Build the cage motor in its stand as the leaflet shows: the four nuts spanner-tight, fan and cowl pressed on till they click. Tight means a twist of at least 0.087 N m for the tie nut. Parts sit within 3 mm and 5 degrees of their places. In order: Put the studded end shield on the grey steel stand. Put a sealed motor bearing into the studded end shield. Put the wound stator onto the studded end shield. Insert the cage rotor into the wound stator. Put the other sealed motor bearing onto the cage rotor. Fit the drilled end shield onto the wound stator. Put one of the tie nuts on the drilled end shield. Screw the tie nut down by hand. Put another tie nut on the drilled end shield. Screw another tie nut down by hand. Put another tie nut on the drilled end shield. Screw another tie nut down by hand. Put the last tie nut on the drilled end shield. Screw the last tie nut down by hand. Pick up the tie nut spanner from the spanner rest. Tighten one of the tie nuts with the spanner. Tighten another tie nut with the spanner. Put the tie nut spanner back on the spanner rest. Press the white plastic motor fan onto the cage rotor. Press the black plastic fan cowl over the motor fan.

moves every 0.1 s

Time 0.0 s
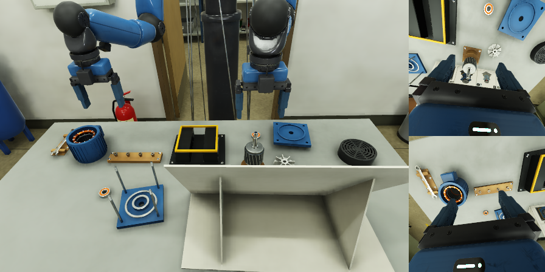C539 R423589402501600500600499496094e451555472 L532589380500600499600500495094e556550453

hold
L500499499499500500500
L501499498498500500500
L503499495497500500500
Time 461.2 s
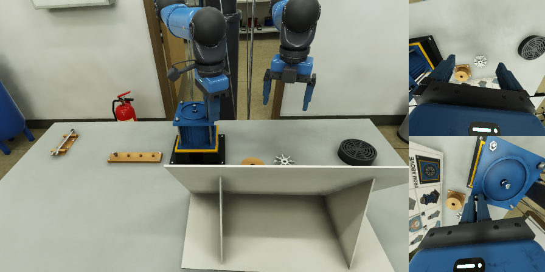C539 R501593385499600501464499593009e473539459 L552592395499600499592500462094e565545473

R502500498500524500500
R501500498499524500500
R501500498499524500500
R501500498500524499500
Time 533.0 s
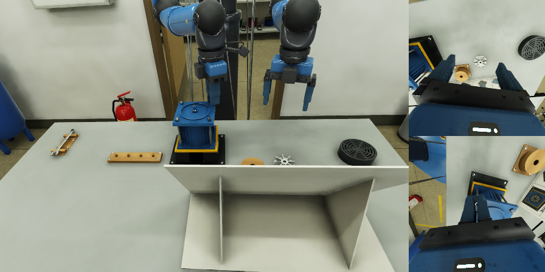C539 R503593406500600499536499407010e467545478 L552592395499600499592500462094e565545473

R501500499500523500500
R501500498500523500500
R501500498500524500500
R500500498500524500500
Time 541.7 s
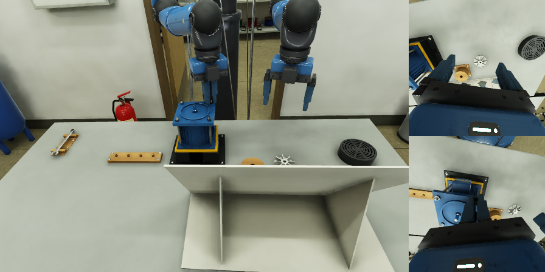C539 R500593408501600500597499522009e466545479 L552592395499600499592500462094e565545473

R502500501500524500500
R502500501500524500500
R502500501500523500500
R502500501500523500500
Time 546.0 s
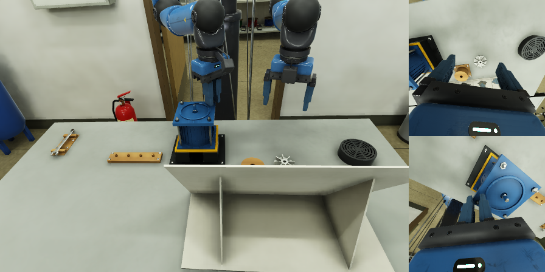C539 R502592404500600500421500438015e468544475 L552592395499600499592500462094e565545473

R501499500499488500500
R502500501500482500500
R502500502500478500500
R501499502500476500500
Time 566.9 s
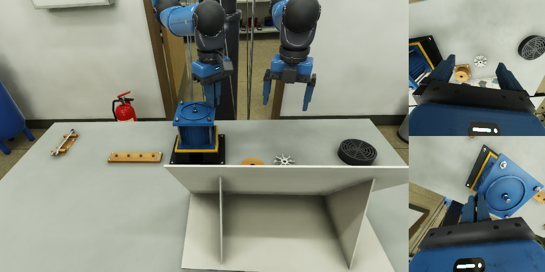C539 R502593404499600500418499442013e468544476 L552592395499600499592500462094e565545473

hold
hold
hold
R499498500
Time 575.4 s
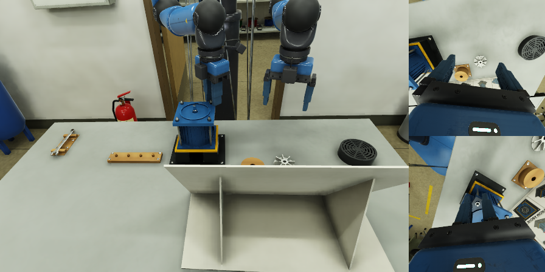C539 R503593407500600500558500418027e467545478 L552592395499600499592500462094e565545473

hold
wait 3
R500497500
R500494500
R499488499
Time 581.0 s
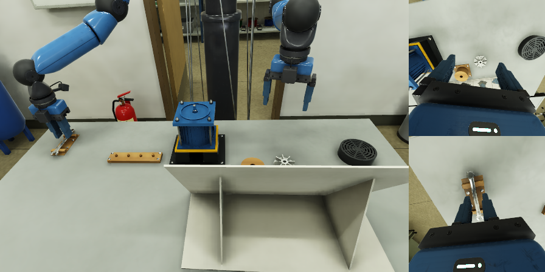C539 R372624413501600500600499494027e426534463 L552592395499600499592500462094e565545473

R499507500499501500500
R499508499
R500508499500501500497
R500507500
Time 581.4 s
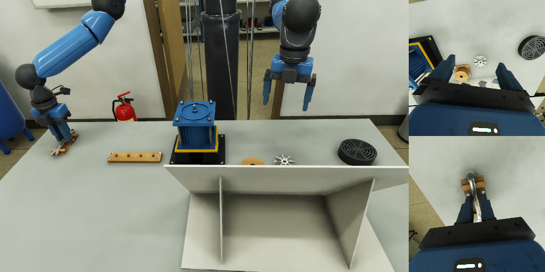C539 R372627413501600500600499492021e424533461 L552592395499600499592500462094e565545473

R499504500
R499502499
hold
hold
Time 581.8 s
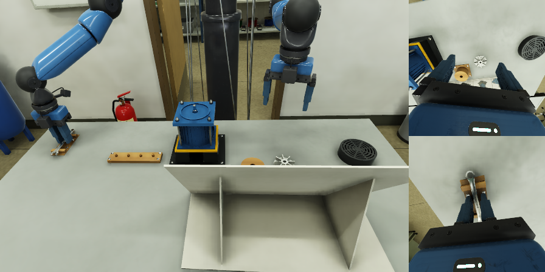C539 R372629412501600500600499492021e423532460 L552592395499600499592500462094e565545473

R501500501500500500503
hold
R500500500
hold
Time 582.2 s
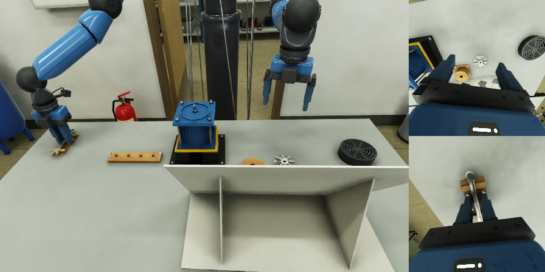C539 R372629412501600500600499492024e423532460 L552592395499600499592500462094e565545473

R500500500500500500497
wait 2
R500499500500500500493
R499499500
R499500500500500500493
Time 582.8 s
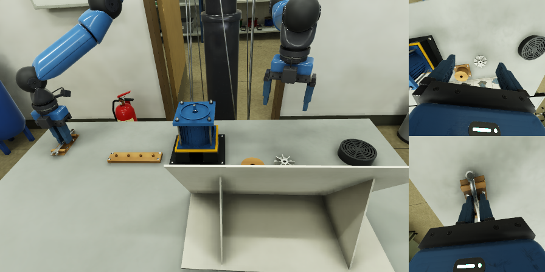C539 R372629412501600500600499492017e423532460 L552592395499600499592500462094e565545473

hold
R500500500500500500496
hold
hold
hold
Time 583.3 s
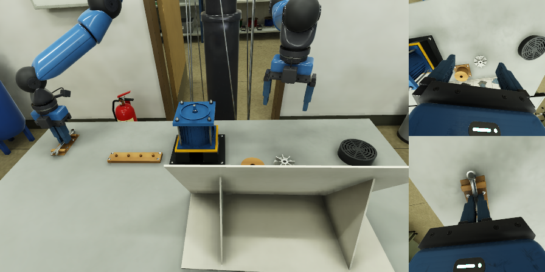C539 R371629412501600500600499492010e422532460 L552592395499600499592500462094e565545473

R500496501
R500492501
R501487501
R502483500
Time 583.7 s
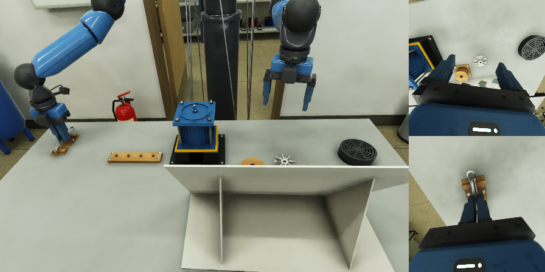C539 R371626412501600500600499492010e425534462 L552592395499600499592500462094e565545473

R506480497
R511479494
R518482492
R524486491
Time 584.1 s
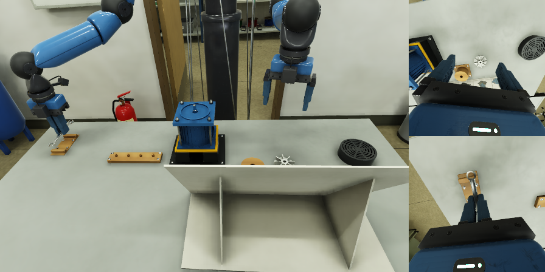C539 R376617410501600500600499492010e431537465 L552592395499600499592500462094e565545473

R528488490500499500500
R530487488
R530488487
R529489486
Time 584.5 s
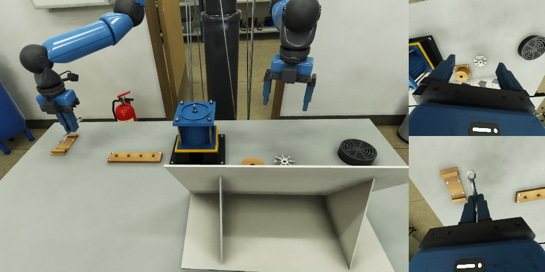C539 R389611405500600500600500493010e438540467 L552592395499600499592500462094e565545473

R529489486
R529489487
R529490487
R529490487500499500500
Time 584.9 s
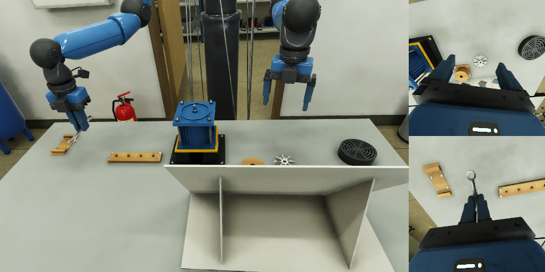C539 R402607399500600500600500493010e443541467 L552592395499600499592500462094e565545473

R529489487
R529488487
R530488487
R530489487
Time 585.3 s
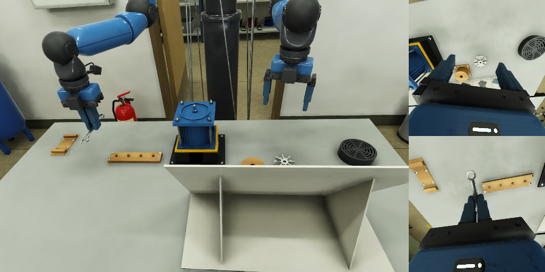C539 R415602393500600500600500494010e448542467 L552592395499600499592500462094e565545473

R530489487500499499500
R529487487
R528487488
R528487489
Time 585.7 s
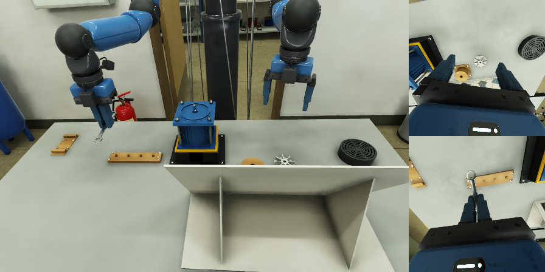C539 R428596388500600500600500495010e451541464 L552592395499600499592500462094e565545473

R528488488
R529489488
R529489488
R528489487500499500500
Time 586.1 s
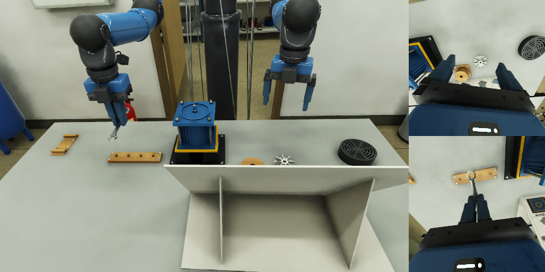C539 R441591383500600500600500495010e454541461 L552592395499600499592500462094e565545473

R530490487
R532493488
R534497489
R535500491
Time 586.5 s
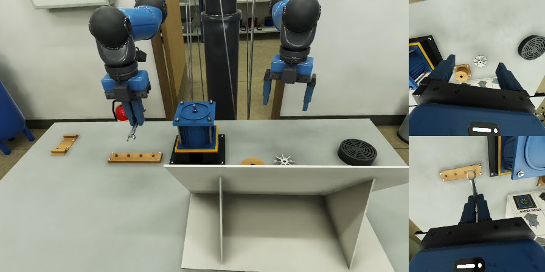C539 R455589377500600500600500496010e458539456 L552592395499600499592500462094e565545473

R534501492
R530500492
R524500493
R518502495
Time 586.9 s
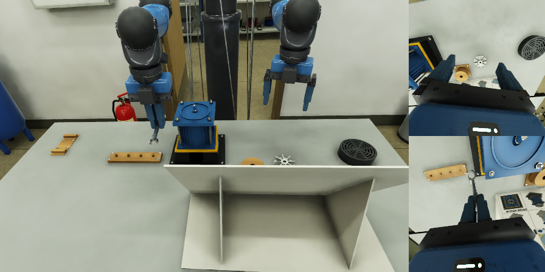C539 R467589374500600500600500496010e463537453 L552592395499600499592500462094e565545473

R512501496
R507500498
R503500499
hold
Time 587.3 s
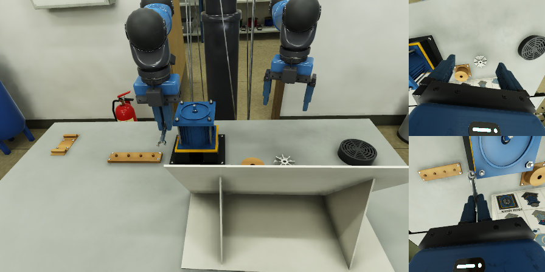C539 R472590372500600500600500496010e464536452 L552592395499600499592500462094e565545473

hold
R500499501500501500500
R501499500500502500500
R503499499500503500500
R504500499500505500500
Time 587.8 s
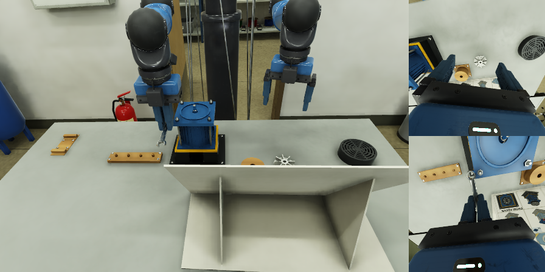C539 R473589372500600500600500493010e464536451 L552592395499600499592500462094e565545473

R505500499500507500500
R506501499500508500500
R505503500500506500500
R502504500
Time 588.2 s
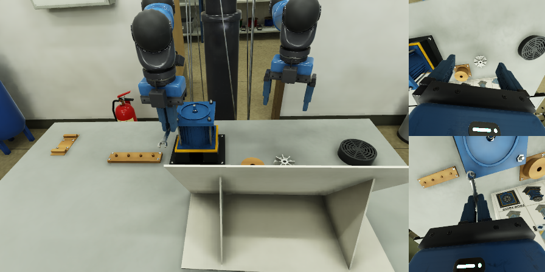C539 R475590372500600500599500483010e465536451 L552592395499600499592500462094e565545473

R501504500
R500503500
R500502501
R500501501
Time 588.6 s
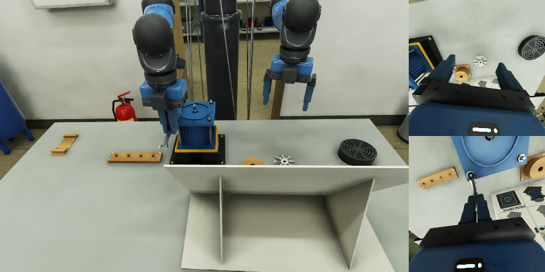C539 R475592372500600500598500482010e465536451 L552592395499600499592500462094e565545473

R500500500
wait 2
R500500500
R500501500
hold
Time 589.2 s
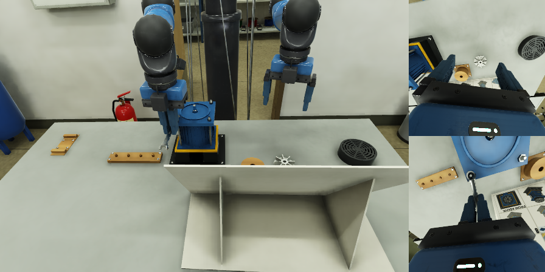C539 R475592372500600500598500482010e465536451 L552592395499600499592500462094e565545473

hold
R499501501
hold
R499502500
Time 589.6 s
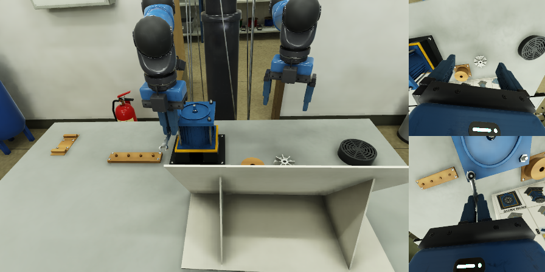C539 R475593372500600500598500482010e465536451 L552592395499600499592500462094e565545473

R500502500
hold
R500503499
hold
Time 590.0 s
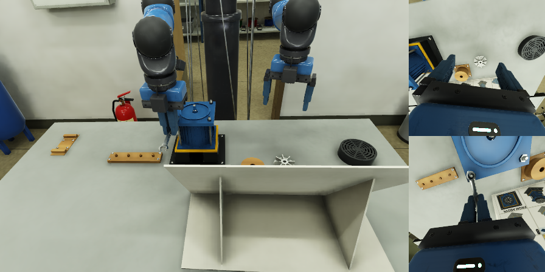C539 R475593372501600501598500482010e465536451 L552592395499600499592500462094e565545473

R500503500
hold
R500503500499501500500
hold
hold
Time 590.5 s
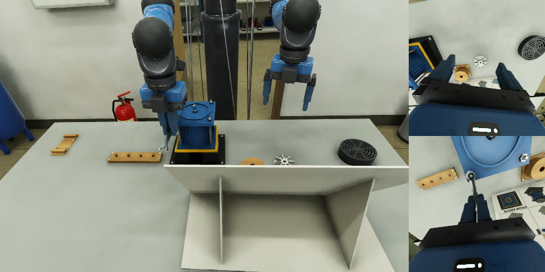C539 R475593372501600501598499482010e465536451 L552592395499600499592500462094e565545473

R500502500499501500500
R499502500499503500500
R499501500499504500500
R499500500499503500500
